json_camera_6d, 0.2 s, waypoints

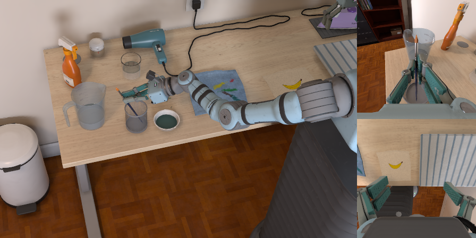R 606 -356 1828, -4 65 76, 96 -19 21, 120. L -176 -73 1722, -91 23 36, 6 -76 65, 6. Camera 1415, 4 -65 -76
{"right": {"position": [0.606, -0.356, 1.828], "rotation": [-0.279, -0.737, 0.616, 0.960, -0.189, 0.208], "gripper": 0.120}, "left": {"position": [-0.176, -0.073, 1.722], "rotation": [-0.417, -0.611, -0.673, 0.064, -0.759, 0.648], "gripper": 0.006}}

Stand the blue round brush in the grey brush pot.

{"right": {"position": [0.606, -0.356, 1.827], "rotation": [-0.279, -0.737, 0.616, 0.960, -0.189, 0.208], "gripper": 0.120}, "left": {"position": [-0.174, -0.067, 1.729], "rotation": [-0.435, -0.606, -0.666, 0.061, -0.758, 0.649], "gripper": 0.000}}
